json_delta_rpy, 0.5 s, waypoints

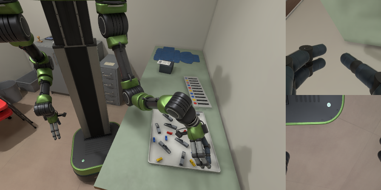R 117 -215 652, 15 3 -99, 98 9 15, 126, tips 0 -75 146, 12 74 147, -12 74 147. L 694 454 963, 77 8 -63, -42 82 -40, 20, tips 0 19 145, 12 -18 146, -12 -18 146. Base. Camera 883 139 1476, -75 24 -62, 28 96 3

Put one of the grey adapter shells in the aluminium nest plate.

{"right": {"position": {"x": -0.2, "y": 0.0, "z": 0.0}, "thumb": {"thumb_x": 0.0, "thumb_y": 0.1, "thumb_z": 0.1}, "index": {"index_x": 0.0, "index_y": -0.2, "index_z": 0.1}, "middle": {"middle_x": 0.0, "middle_y": -0.2, "middle_z": 0.1}}, "left": {"position": {"x": -47.4, "y": -36.3, "z": -45.6}, "rotation": {"roll": 6.1, "pitch": 31.1, "yaw": -44.6}, "thumb": {"thumb_x": 0.0, "thumb_y": 0.3, "thumb_z": 0.1}, "index": {"index_x": 0.0, "index_y": -0.4, "index_z": -0.4}, "middle": {"middle_x": 0.0, "middle_y": -0.3, "middle_z": -0.4}}}
